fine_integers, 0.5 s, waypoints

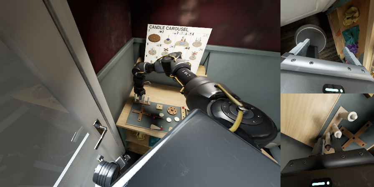R 579 -407 83, 0 0 -100, -99 10 0, 32. L 253 -19 60, 13 -22 -97, 7 -97 23, 110. Base. Head -38 47. Camera 113 -50 752, 54 -42 -73, -62 -79 0
57938,-40665,8336,-21015,23347,-32,3250,25284,-1850,5969,29042,1300,1795,11000,0,0,0,-6644,8138

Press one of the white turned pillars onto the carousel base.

57870,-40618,8314,-21015,23342,-41,50,25268,-1858,5971,29042,1300,1794,11000,-6,-4,-2,-6642,8138
